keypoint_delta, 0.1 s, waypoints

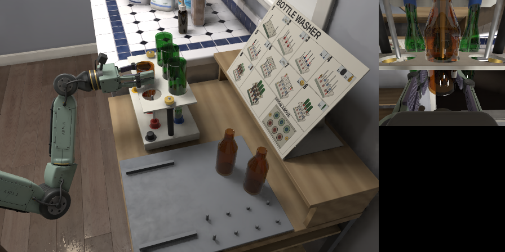R -135 576 833, 96 0 29, -29 0 96, 56. Base. Camera 1582, 0 70 71, 100 -1 0

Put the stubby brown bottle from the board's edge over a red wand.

R500501501497500510503500492 B500500500
